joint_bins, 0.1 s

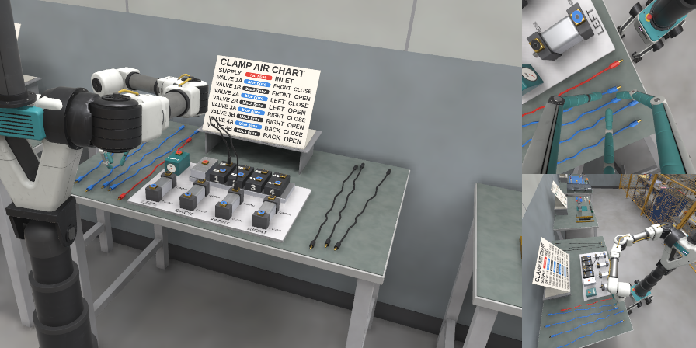R joints 80 12 -91 72 -99 85 130, 543 73 943, 0 0 -100, -36 93 0, 32, tips 0 -22 200, 20 11 200, -19 11 199. Torso joints 455. Base. Camera -934 -678 1803, 86 14 -48, 18 -98 5

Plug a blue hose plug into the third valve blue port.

125 127 127 126 125 126 142 46 128 128 128 127 128 128 129 128 128 128 128 128 128
